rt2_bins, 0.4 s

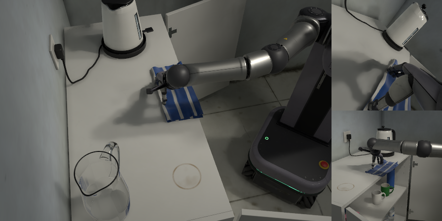R 507 -507 812, 6 -10 -99, -68 -73 3, 81, tips 12 -8 103, 18 89 104, 2 90 105, -11 90 103. Camera 1133 -78 1654, -52 -34 -78, -54 84 -1

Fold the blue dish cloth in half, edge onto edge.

0 144 111 131 99 108 131 0 129 128 128 128 128 128 129 128 128 128 128 128
